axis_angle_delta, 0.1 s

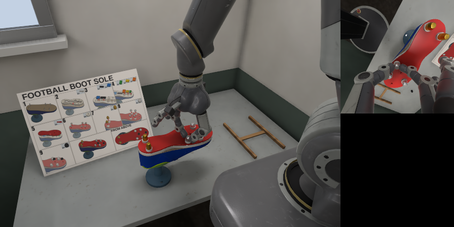R 398 99 193, 0 1 -100, 88 48 0, 10, tips 0 -19 175, 30 111 167, 0 15 177, -30 108 169. Base. Camera -78 331 656, 76 -28 -59, -36 -93 -2

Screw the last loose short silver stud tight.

position: 0.0 0.0 0.0; rotation: 0.00 0.00 -1.00 25.0; gripper: 0.0; thumb: 0.0 0.3 -0.1; index: 0.0 -0.1 0.0; middle: 0.0 -0.5 -0.1; ring: 0.0 0.2 -0.1
base: 0.0 0.0 0.0
